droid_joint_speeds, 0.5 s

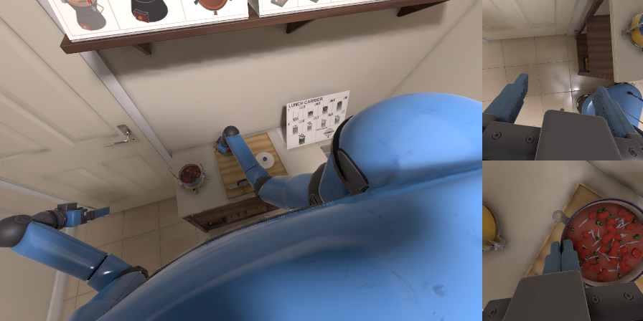R joints 2 18 73 11 -73 -33, 613 -197 113, 31 17 -93, 49 -87 0, 5. L joints 33 13 109 23 -108 -52, 503 393 278, 37 -20 -91, -48 -88 0, 94. Torso joints 806. Base. Camera 89 -33 935, 43 -24 -87, -49 -87 0

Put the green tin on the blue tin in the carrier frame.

[-0.31, -0.05, 0.62, -0.11, -0.52, 0.40, 1.00, 0.00, 0.00, 0.00, 0.00, 0.00, 0.00, 0.00, 0.000, 0.000, 0.000, 0.000]
